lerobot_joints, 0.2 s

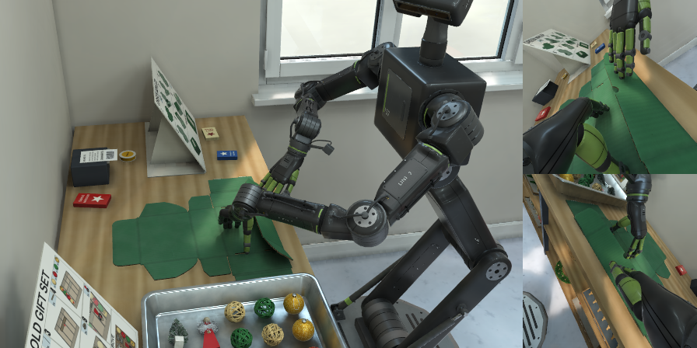R joints 42 41 -70 126 33 -78 47, 355 -84 839, -12 -7 -99, 86 49 -14, 27, tips 56 104 74, 26 141 100, 6 151 105, -18 142 101, -40 123 85. L joints 52 23 -59 70 82 -63 -53, 524 57 815, 2 -2 -100, -13 99 -2, 96, tips 15 11 122, 21 -106 124, 1 -109 125, -13 -107 122, -28 -104 102. Torso joints 441. Base. Camera 737 1356 1791, -17 -84 -51, -98 19 2
{"right_j1.pos": 42.0, "right_j2.pos": 41.0, "right_j3.pos": -70.2, "right_j4.pos": 126.2, "right_j5.pos": 32.7, "right_j6.pos": -78.2, "right_j7.pos": 46.9, "right_grip.pos": 28, "right_thumb_x.pos": 55.7, "right_thumb_y.pos": 103.6, "right_thumb_z.pos": 74.2, "right_index_x.pos": 26.4, "right_index_y.pos": 141.0, "right_index_z.pos": 100.2, "right_middle_x.pos": 5.6, "right_middle_y.pos": 150.7, "right_middle_z.pos": 104.8, "right_ring_x.pos": -17.6, "right_ring_y.pos": 142.2, "right_ring_z.pos": 101.1, "right_little_x.pos": -39.6, "right_little_y.pos": 123.2, "right_little_z.pos": 84.9, "left_j1.pos": 51.9, "left_j2.pos": 23.5, "left_j3.pos": -59.2, "left_j4.pos": 69.8, "left_j5.pos": 82.5, "left_j6.pos": -63.1, "left_j7.pos": -53.4, "left_grip.pos": 100, "left_thumb_x.pos": 14.7, "left_thumb_y.pos": 10.9, "left_thumb_z.pos": 122.4, "left_index_x.pos": 21.1, "left_index_y.pos": -105.7, "left_index_z.pos": 124.2, "left_middle_x.pos": 1.4, "left_middle_y.pos": -109.2, "left_middle_z.pos": 124.5, "left_ring_x.pos": -12.6, "left_ring_y.pos": -106.9, "left_ring_z.pos": 121.5, "left_little_x.pos": -28.1, "left_little_y.pos": -104.4, "left_little_z.pos": 102.2, "t1.pos": 440.7, "forward.pos": 0.0, "left.pos": 0.0, "turn_left.pos": 0.0}

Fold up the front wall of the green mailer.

{"right_j1.pos": 42.4, "right_j2.pos": 40.2, "right_j3.pos": -70.4, "right_j4.pos": 123.8, "right_j5.pos": 34.2, "right_j6.pos": -78.3, "right_j7.pos": 46.0, "right_grip.pos": 29, "right_thumb_x.pos": 55.9, "right_thumb_y.pos": 103.7, "right_thumb_z.pos": 73.7, "right_index_x.pos": 26.5, "right_index_y.pos": 141.0, "right_index_z.pos": 99.2, "right_middle_x.pos": 3.4, "right_middle_y.pos": 154.0, "right_middle_z.pos": 100.7, "right_ring_x.pos": -17.8, "right_ring_y.pos": 142.9, "right_ring_z.pos": 99.1, "right_little_x.pos": -39.7, "right_little_y.pos": 123.2, "right_little_z.pos": 84.8, "left_j1.pos": 51.6, "left_j2.pos": 22.8, "left_j3.pos": -59.9, "left_j4.pos": 68.5, "left_j5.pos": 82.2, "left_j6.pos": -63.4, "left_j7.pos": -53.9, "left_grip.pos": 92, "left_thumb_x.pos": 15.8, "left_thumb_y.pos": 7.5, "left_thumb_z.pos": 123.1, "left_index_x.pos": 21.1, "left_index_y.pos": -105.7, "left_index_z.pos": 124.2, "left_middle_x.pos": 4.9, "left_middle_y.pos": -104.7, "left_middle_z.pos": 126.5, "left_ring_x.pos": -12.6, "left_ring_y.pos": -106.9, "left_ring_z.pos": 121.5, "left_little_x.pos": -28.1, "left_little_y.pos": -104.4, "left_little_z.pos": 102.2, "t1.pos": 440.2, "forward.pos": 0.0, "left.pos": 0.1, "turn_left.pos": 0.0}
